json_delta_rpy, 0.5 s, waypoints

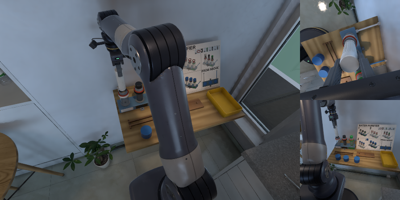R 588 106 276, 0 0 -100, 100 -1 0, 37. Base. Head -17 50. Camera 15 131 719, 62 -19 -76, -30 -95 0

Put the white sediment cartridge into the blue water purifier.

{"arm": {"position": {"x": 0.8, "y": -1.0, "z": -10.8}, "rotation": {"roll": 0.3, "pitch": 0.4, "yaw": 0.2}, "grip": 0.28}, "base": {"forward": 0.4, "left": -0.1, "turn_left": 0.0}, "head": {"pan": -0.3, "tilt": -0.7}}
